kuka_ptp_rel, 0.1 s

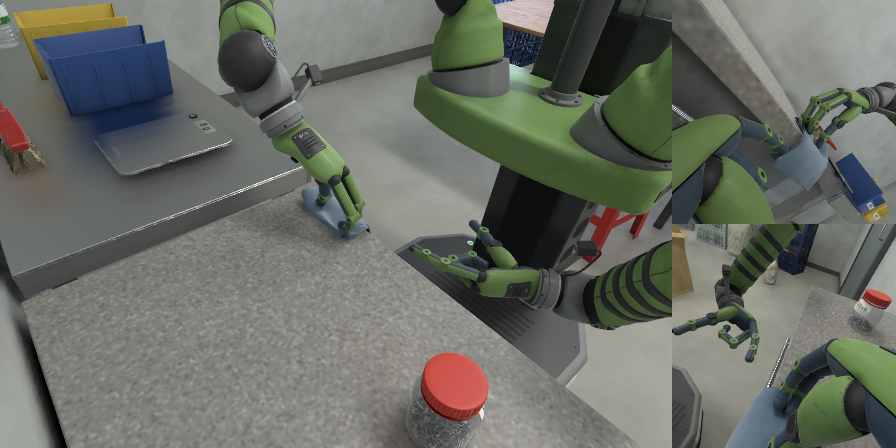R joints 31 66 57 99 -42 52 -44, 543 -49 819, -26 -1 -97, 0 100 -1, 50, tips 15 8 146, 23 74 144, 6 74 144. L joints 21 74 -13 130 -79 -90 58, 387 74 761, -5 -100 0, -100 5 0, 87, tips 15 27 141, 30 -119 144, 5 -30 68. Torso joints 432. Camera 897 365 1238, -51 -58 -64, -78 63 4

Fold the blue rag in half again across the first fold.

R: GRIP(50.9)
L: GRIP(87.1)
